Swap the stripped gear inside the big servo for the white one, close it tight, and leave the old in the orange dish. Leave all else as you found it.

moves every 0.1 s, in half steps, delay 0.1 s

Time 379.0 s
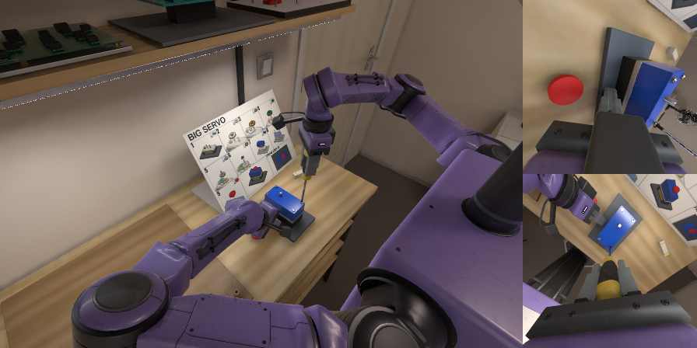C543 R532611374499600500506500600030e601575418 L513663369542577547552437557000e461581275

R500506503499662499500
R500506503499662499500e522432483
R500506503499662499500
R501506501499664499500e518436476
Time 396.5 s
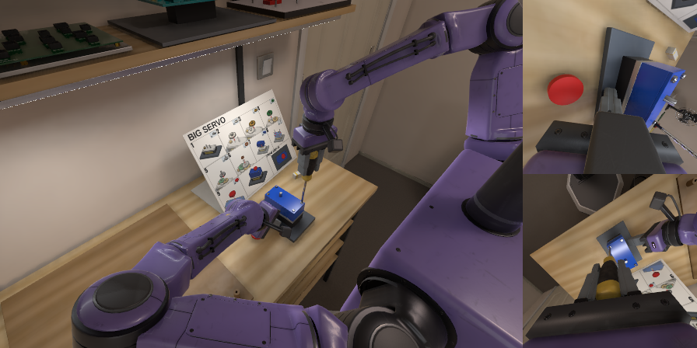C543 R532612374500600500403500475030e610526380 L513663369542577547552437557000e461581275

R499506504500654500500
R500506503500616500500
hold
R499506501501530499500
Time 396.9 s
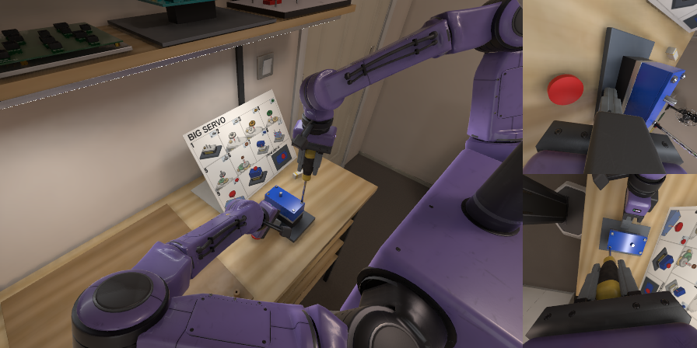C543 R532612374499600500412500547030e609524375 L513663369542577547552437557000e461581275

Re496502499
hold
R500506503
hold
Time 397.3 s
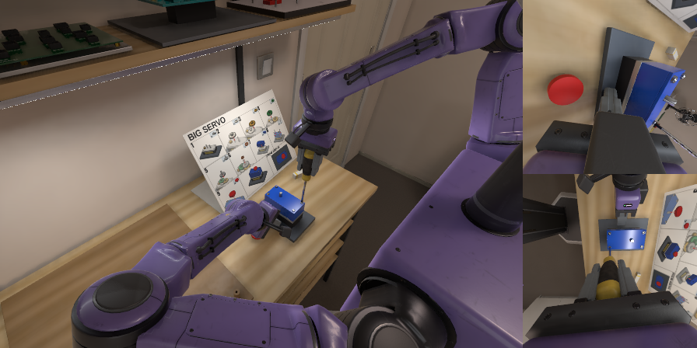C543 R532612374500600500416500554030e609524375 L513663369542577547552437557000e461581275

R500504503
R500494503
R500486503501492499500
R500484503501452499500
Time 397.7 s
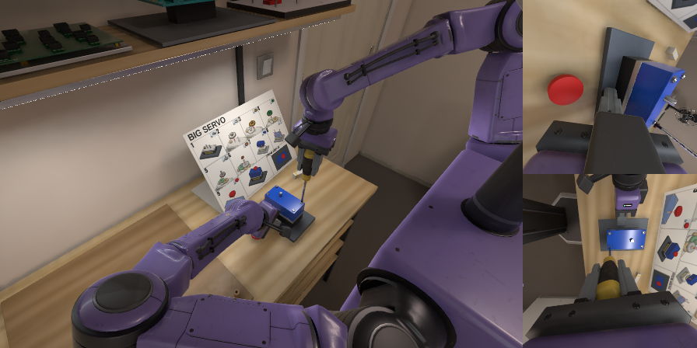C543 R532611374500600500416500554030e609525375 L513663369542577547552437557000e461581275

R501486501500406500500e508520555
R500494500499368499500e507534582
R499498501499350499500
R497500503500344500500e502550590
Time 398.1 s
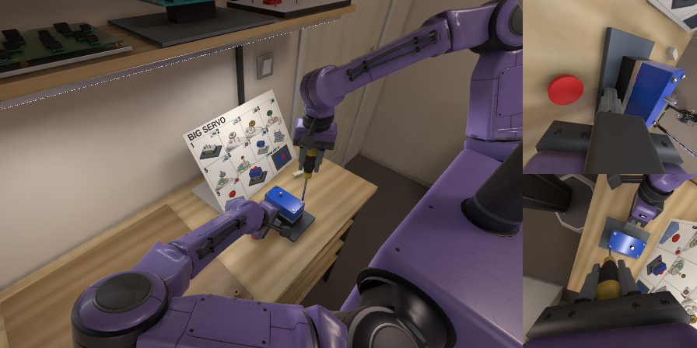C543 R532610374501600500400501499030e610528384 L513663369542577547552437557000e461581275

R499500501499342501500
R499500501499340501500e498560584
R499500501500340500500
R499500501500340500500e492564570
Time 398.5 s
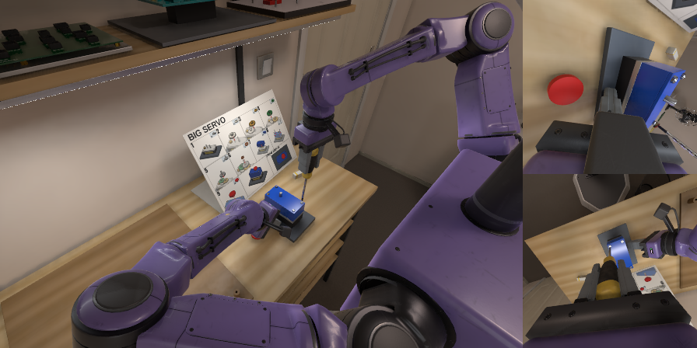C543 R532609374500600500435500424030e610537397 L513663369542577547552437558000e461581275

R499500501500340500500
R499500501499340499500e487568560
R499500501500340500500
R499500501500340500500e483570550
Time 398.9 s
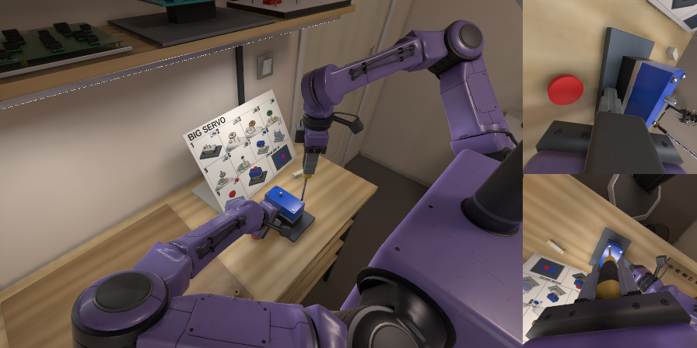C543 R532609374500600500514500401030e609547406 L513663369542577547552437558000e461581275

R499500501500340500500
R499500501500340500500e481570540
R499502501500340500500
R499502501500340500500e479570530
